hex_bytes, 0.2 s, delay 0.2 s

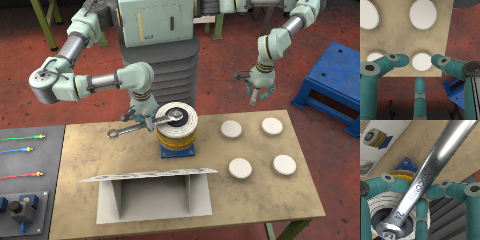R -117 940 678, 3 100 -5, -35 6 93, 22, tips 0 -26 133, 11 10 129, -12 11 130. L 287 897 774, 0 100 0, -58 0 82, 38, tips 0 27 147, 24 -13 147, -23 -13 147. Base. Camera 1936, 0 80 59, 100 0 0

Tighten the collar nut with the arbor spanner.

8947DB7DF800800800F2D8008008008008008008008008007FD7FB803800800800BBD800800800800800800800800800800800800
